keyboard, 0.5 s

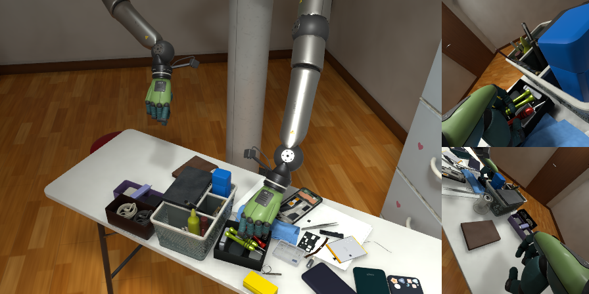R -169 686 1076, -1 100 -5, -4 -5 -100, 10, tips 18 29 106, 18 65 107, 7 43 74, -10 40 66, -22 39 59. L 85 778 689, -7 99 -9, 61 11 78, 5, tips 18 -32 106, 18 -59 107, 6 -45 63, -10 -43 56, -22 -41 51. Camera 811, 1 59 81, 100 -1 0

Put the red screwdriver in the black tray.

L> d5 r15 thumb -1 -1 0 index 0 -3 0 middle 0 1 10 ring 0 3 8 little 1 2 7
